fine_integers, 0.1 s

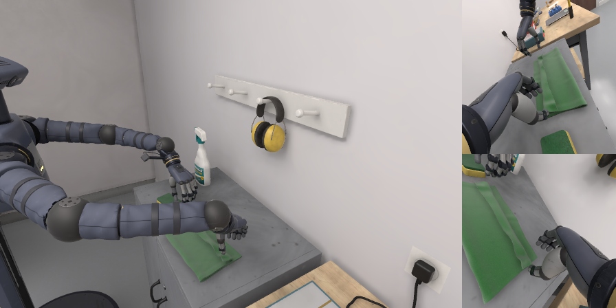R 595 -538 75, 6 5 -100, 77 64 8, 49, tips 15 15 124, 21 79 126, 4 78 125, -12 79 122, -27 81 110. L 550 -256 84, -9 -16 -98, -29 95 -13, 40, tips 15 -19 124, 21 -74 125, 4 -74 126, -12 -75 122, -28 -77 109. Camera 278 -1098 645, 47 79 -39, 86 -51 0
59481,-53825,7539,13230,28149,1143,4851,1510,1511,12422,2101,7889,12570,391,7835,12513,-1232,7901,12189,-2723,8135,10953,55007,-25560,8386,4295,-29897,2295,4035,1487,-1874,12446,2084,-7409,12537,351,-7410,12561,-1249,-7468,12155,-2774,-7721,10902

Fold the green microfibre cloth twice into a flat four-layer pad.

59107,-53472,8401,15499,26903,1058,4845,1508,1455,12377,2072,7819,12533,394,7841,12509,-1230,7910,12187,-2724,8129,10956,54405,-25067,9454,4020,-30021,2204,3995,1519,-1878,12405,2139,-7443,12543,354,-7417,12557,-1277,-7510,12114,-2765,-7729,10899
